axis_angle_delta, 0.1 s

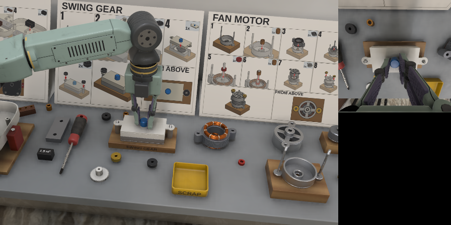R 672 -400 78, 1 -1 -100, -17 -98 0, 21. Camera -65 -363 686, 78 -11 -62, -10 -99 5

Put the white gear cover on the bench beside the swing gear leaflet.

position: 0.0 0.0 0.0; gripper: 1.3
